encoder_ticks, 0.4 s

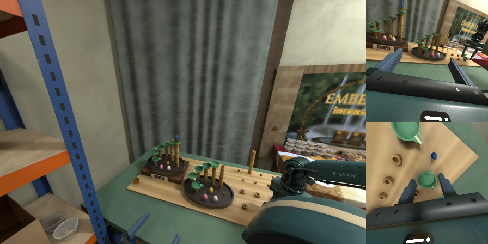R joints 65 127 -97 113 -85 60 -97, 137 -582 44, 0 0 -100, -98 18 0, 53. L joints 28 22 -73 112 155 7 58, 344 -156 111, 33 -94 7, -94 -34 0, 110. Torso joints 355. Base. Head -38 18. Camera 103 -57 527, 75 -58 -31, -61 -79 0
2793,3498,950,3329,1076,2733,947,53,2367,2299,1215,3320,3816,2129,2703,110,355,0,0,2048,1617,2252

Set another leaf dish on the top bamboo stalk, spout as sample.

2792,3495,943,3327,1072,2725,949,53,2367,2299,1215,3320,3816,2129,2703,110,355,0,0,2048,1617,2252
